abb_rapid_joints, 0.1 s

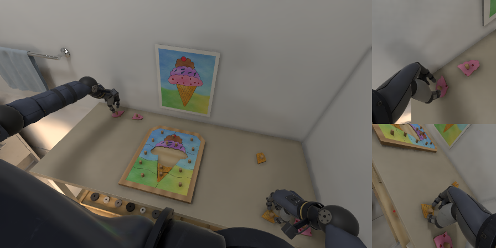R joints -26 43 19 107 68 -59 -37, 378 -415 28, 0 -1 -100, 87 50 -1, 12, tips 15 27 124, 15 66 126, 6 43 74, -10 41 66, -21 39 59. L joints 53 35 -53 52 50 -45 14, 709 350 48, 1 0 -100, -100 0 -1, 12, tips 15 -28 125, 15 -66 125, 6 -43 74, -10 -40 66, -21 -39 59. Torso joints 758. Base. Camera 62 -170 656, 71 16 -68, 25 -97 4
T_ROB_R: MoveAbsJ [-25.6,43.4,19.2,107.3,67.6,-59.1,-37.3], vmax, fine, tool0;
T_ROB_R: g_MoveTo 12.0;
T_ROB_R: Set_thumb [14.5,27.5,124.3];
T_ROB_R: Set_index [14.9,65.8,125.7];
T_ROB_R: Set_middle [6.2,43.2,73.9];
T_ROB_R: Set_ring [-10.2,40.6,65.7];
T_ROB_R: Set_little [-20.9,39.2,59.3];
T_ROB_L: MoveAbsJ [52.7,34.9,-53.2,52.2,50.3,-45.0,13.6], vmax, fine, tool0;
T_ROB_L: g_MoveTo 11.6;
T_ROB_L: Set_thumb [14.9,-27.9,124.8];
T_ROB_L: Set_index [14.9,-65.8,125.5];
T_ROB_L: Set_middle [6.3,-43.4,74.0];
T_ROB_L: Set_ring [-10.2,-40.5,65.7];
T_ROB_L: Set_little [-21.2,-38.8,59.3];
Set_torso [757.6];
Set_base [0.0,0.0,0.0];

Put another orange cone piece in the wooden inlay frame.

T_ROB_R: MoveAbsJ [-25.5,43.0,18.7,106.4,67.5,-58.5,-38.2], vmax, fine, tool0;
T_ROB_R: g_MoveTo 12.3;
T_ROB_R: Set_thumb [14.1,27.0,124.3];
T_ROB_R: Set_index [14.7,65.4,125.6];
T_ROB_R: Set_middle [6.1,43.3,74.1];
T_ROB_R: Set_little [-20.7,39.2,59.1];
T_ROB_L: g_MoveTo 11.5;
T_ROB_L: Set_thumb [14.8,-28.0,124.8];
T_ROB_L: Set_index [14.8,-66.2,125.4];
T_ROB_L: Set_middle [6.2,-43.6,74.2];
T_ROB_L: Set_ring [-10.2,-40.6,65.2];
T_ROB_L: Set_little [-20.7,-39.1,58.7];
